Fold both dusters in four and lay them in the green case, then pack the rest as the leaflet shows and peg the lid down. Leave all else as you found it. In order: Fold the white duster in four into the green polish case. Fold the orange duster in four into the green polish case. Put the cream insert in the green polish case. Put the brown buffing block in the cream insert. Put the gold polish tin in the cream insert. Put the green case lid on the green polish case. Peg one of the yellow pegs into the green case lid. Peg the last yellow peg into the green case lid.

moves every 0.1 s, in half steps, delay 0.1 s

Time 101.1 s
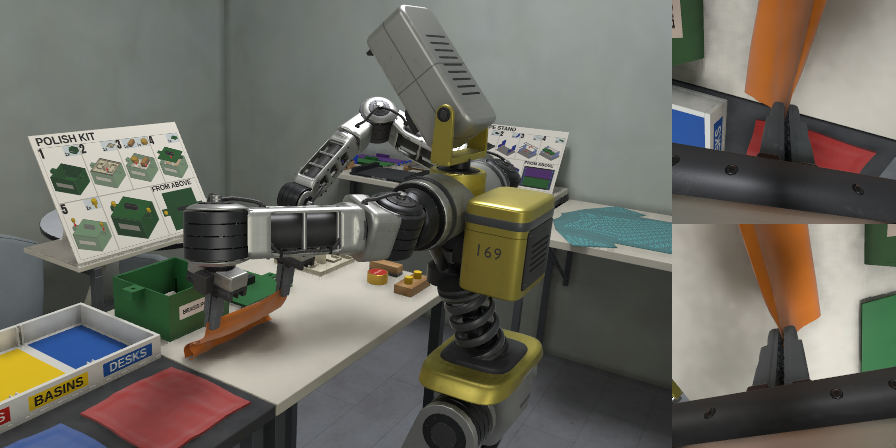C516 R477632575488599508418485556004e525539616 L447632531487599508582515445003e464562456

R517520490505500506500 L517520488505500508500
R517518488505500506500e497500486 L517520488505500508500
R517518490505500508500e495506492 L517520488505500508500
R517520490505500508500 L515518490503500508500
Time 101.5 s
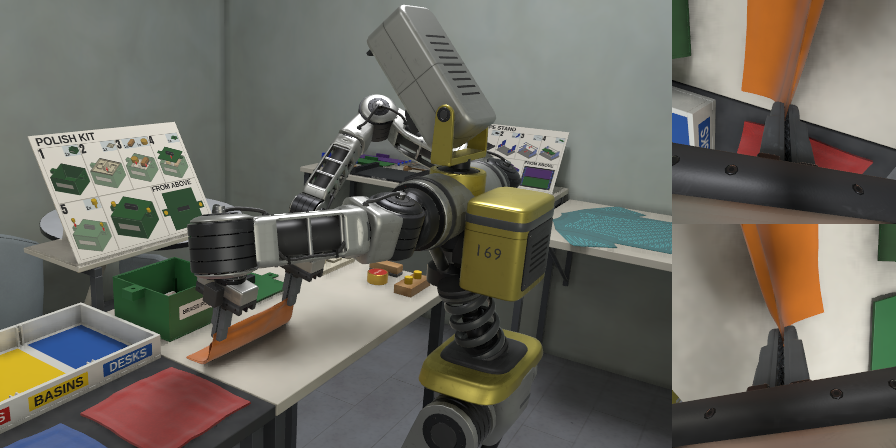C516 R481636573483598511419480555004e525538612 L451636528483598512581521446003e467565452

R515520490505500506500e493512493 L513518493503500508500
R515520490505500506500e491516495 L515520490505500506500
R513520491505500508500e491516495 L513520491505500506500
R511518491505500508500 L513518493505500508500
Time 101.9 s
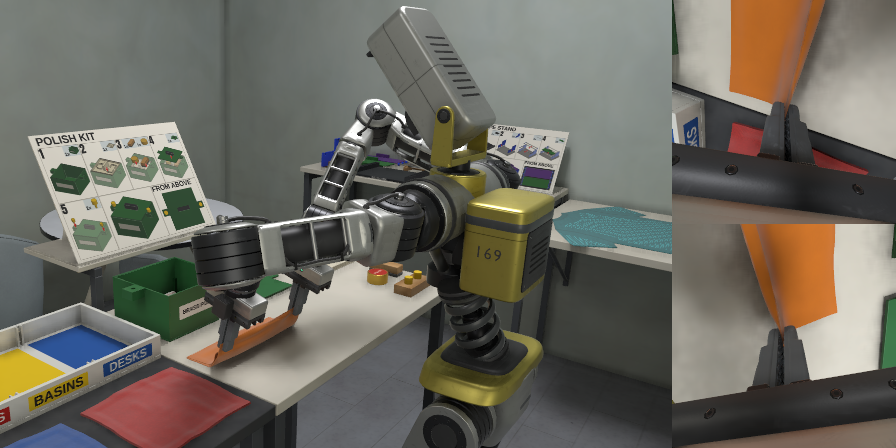C516 R484641571478597515420474554004e523541611 L454641526478596515580527446003e469567449

R511520493505500506500e491518493 L511520493505500508500
R509518493505500506500e492522499 L511518493505500508500
R509516493503500506500 L509516493505500506500
R509514493503500506500e492518497 L510514495505500506500
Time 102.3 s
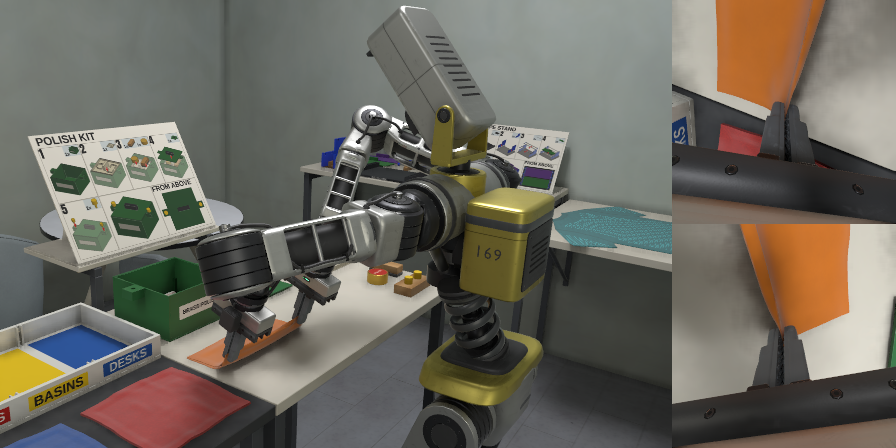C516 R486645569474595518422468553004e521545609 L457645524473595518578533447003e471569446

R509512493502500504500e492520503 L509510493
R509508493502500504500e494520505 L509508493500500502500
R512506495 L510506495
R512504495e499516506 L510504495
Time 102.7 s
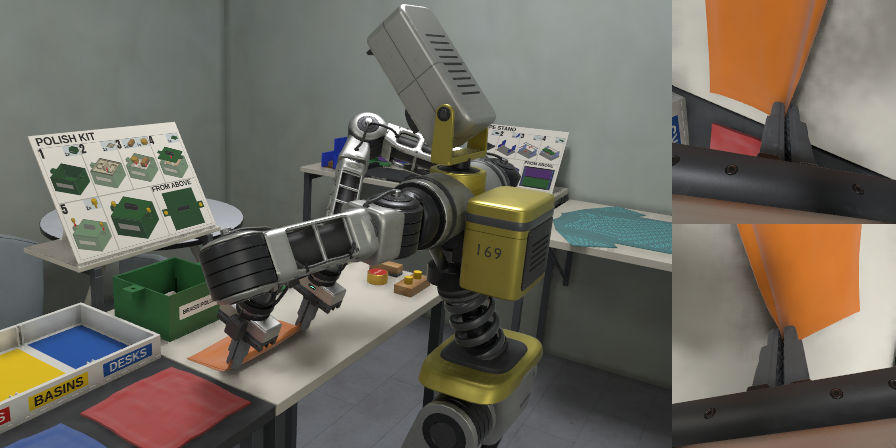C516 R488647568470593520423464553004e520549609 L459647523470593520578536448003e472570445

R506502495
hold
hold
L500500500
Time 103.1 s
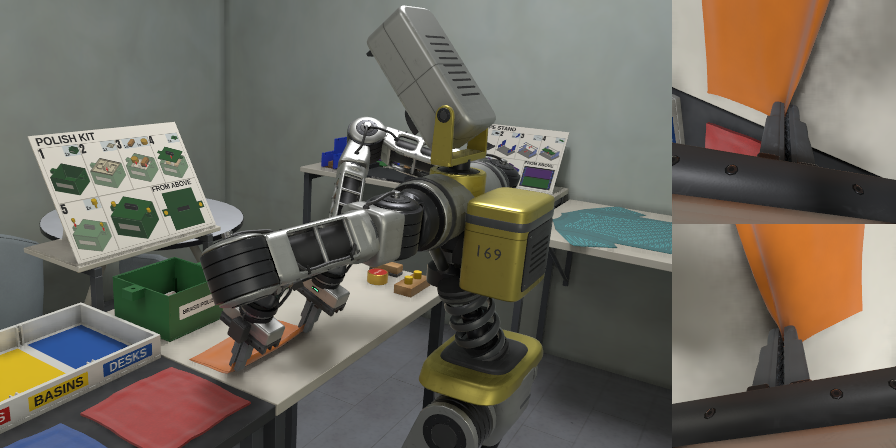C516 R490648567470593520423464553004e520551610 L460647522470593520578536448003e473570444

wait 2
R502498500498500496505e501508514 L504500500498500496514
R504498500493500491512 L508498497495500492513
R506498499493500487500 L508496497493502489500
R508496497493500487506 L510496495493502487506
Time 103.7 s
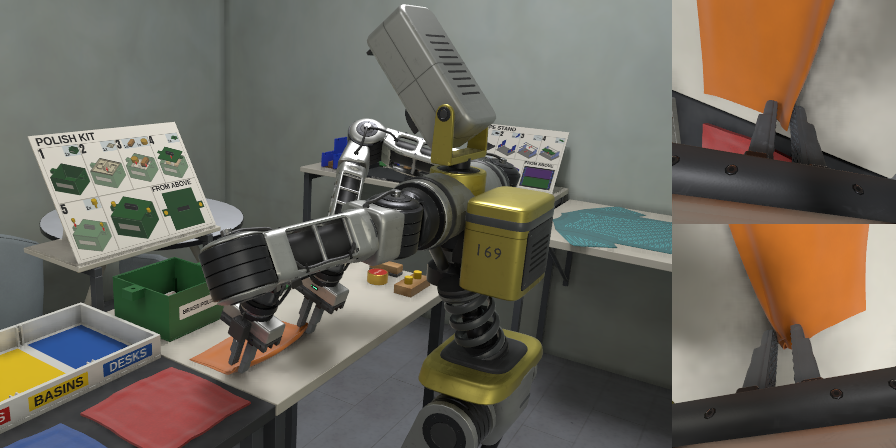C516 R490647567474595517422469554016e520552612 L461647522474595517579531447016e472570445

R511494493490500485500 L512496495490500485500
R513492493488500485504 L513494493490500483505
R513492491488500483500 L515492490488500483500
R515488490488500481505 L515488488488500483504
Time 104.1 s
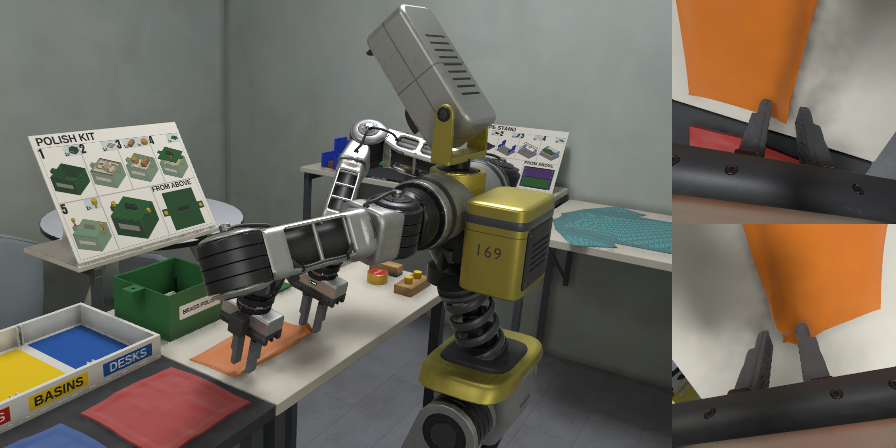C516 R493646565485598510419482555026e521553616 L463646520485598511581518445026e471569446

R513482493490500483500 L511482491490500483500
R510476495491500487504 L507476493490500485504
R508472495493498489500 L506474495491502489500
R504472500493496489500 L504474500493506491503
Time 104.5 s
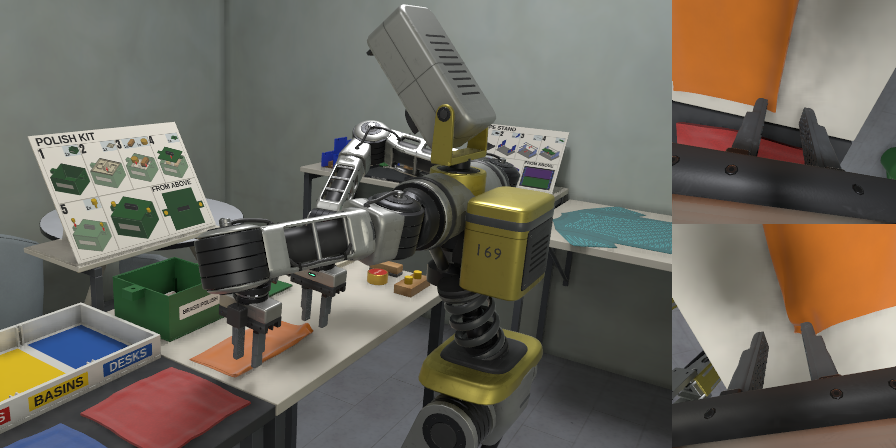C516 R495641564497600502417496556035e523553621 L466641518497600502582504443034e470567448

R502476504495492492500 L502480502495514494500
R503482510498488498503 L501486506498524498500
R506484518500484500500 L499488510500528498500
R508484523502482500500 L495488515500530500505
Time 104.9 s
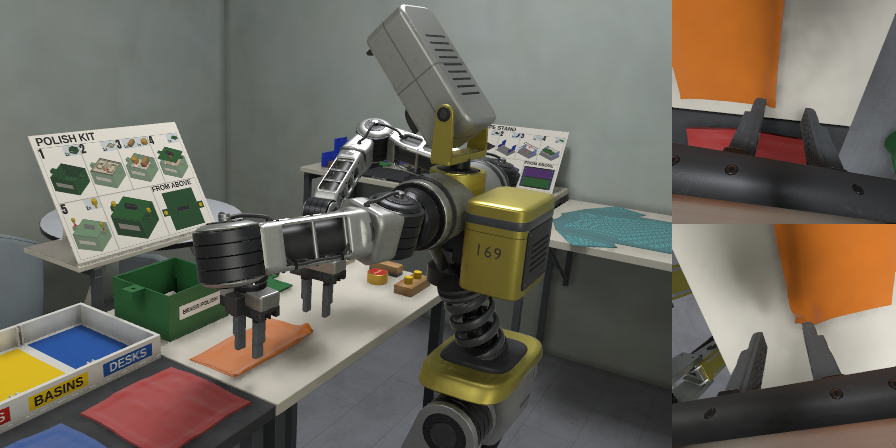C516 R496637565500600499413500550038e525552624 L466638519500600500575500433037e469566449

R509484529500482500500 L496490517500532500500
R512486535500482500504 L496492519500532500503
R512486539500482500500 L496492521500532500500
R512486539500482500500 L494492523500532500503
